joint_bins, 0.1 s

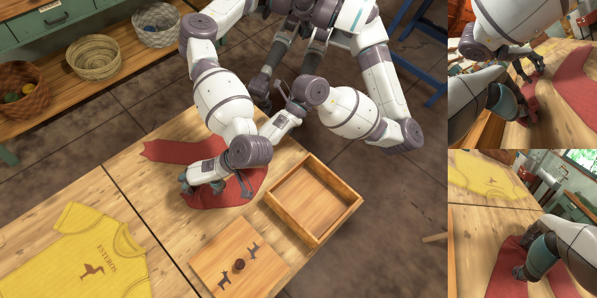R joints 142 6 -97 57 -114 108 -67, 979 -11 22, 1 -2 -100, 37 -93 2, 58, tips 21 18 153, 30 96 155, 6 96 155. L joints 106 42 -47 122 38 -84 47, 811 97 55, 33 -8 -94, -92 21 -34, 0, tips 20 -45 154, 28 -62 155, 7 -61 154. Torso joints 154. Camera 1263 168 855, -46 -19 -87, -45 89 4

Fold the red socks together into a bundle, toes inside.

128 128 128 128 128 128 128 107 128 129 128 128 127 128 128 127 128 128 128 128 128 128 128 128 0 128 128 128 128 128 128 128 128 128 128
